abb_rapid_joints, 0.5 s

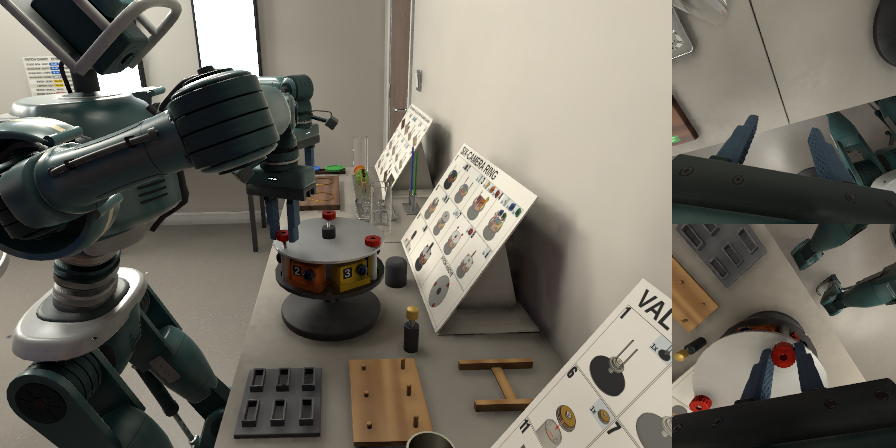R joints 110 24 -98 117 -73 82 -154, 338 -36 193, 0 0 -100, -91 41 0, 26. L joints 134 76 -125 124 -77 92 14, 349 330 197, 0 0 -100, -51 -86 0, 62. Torso joints 411. Base. Camera 424 -774 505, 1 93 -37, 100 -2 -2
T_ROB_R: MoveAbsJ [110.4,23.5,-97.6,117.1,-73.0,82.2,-154.5], vmax, fine, tool0;
T_ROB_R: g_MoveTo 26.3;
T_ROB_L: MoveAbsJ [134.3,76.4,-124.6,123.7,-77.1,91.9,14.0], vmax, fine, tool0;
T_ROB_L: g_MoveTo 62.2;
Set_torso [411.2];
Set_base [0.0,0.0,0.0];

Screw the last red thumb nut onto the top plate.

T_ROB_R: MoveAbsJ [109.4,23.6,-98.5,117.7,-74.5,81.4,-154.1], vmax, fine, tool0;
T_ROB_R: g_MoveTo 17.3;
T_ROB_L: MoveAbsJ [134.3,76.3,-124.6,123.7,-77.1,91.9,14.0], vmax, fine, tool0;
Set_base [-0.2,-0.1,0.0];
